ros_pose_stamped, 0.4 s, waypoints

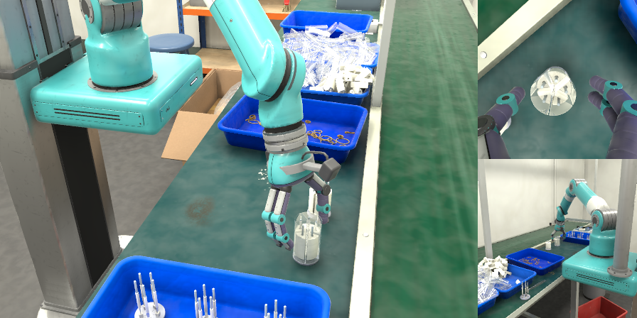R 503 -319 56, 25 -18 -95, -58 -82 0, 67, tips 0 -42 122, 10 39 123, -10 39 123. Camera 568 -870 503, -24 82 -51, 96 27 -2
pose: {position: {x: 0.5034, y: -0.3193, z: 0.0556}, orientation: {x: 0.941, y: -0.299, z: 0.151, w: 0.049}}
gripper: {position: 0.0666}
thumb: {thumb_x: 0.0000, thumb_y: -0.0416, thumb_z: 0.1219}
index: {index_x: 0.0097, index_y: 0.0394, index_z: 0.1231}
middle: {middle_x: -0.0097, middle_y: 0.0394, middle_z: 0.1231}

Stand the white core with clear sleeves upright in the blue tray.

pose: {position: {x: 0.5081, y: -0.3229, z: 0.0392}, orientation: {x: 0.941, y: -0.299, z: 0.153, w: 0.049}}
gripper: {position: 0.0605}
thumb: {thumb_x: 0.0000, thumb_y: -0.0391, thumb_z: 0.1219}
index: {index_x: 0.0097, index_y: 0.0354, index_z: 0.1230}
middle: {middle_x: -0.0097, middle_y: 0.0354, middle_z: 0.1230}
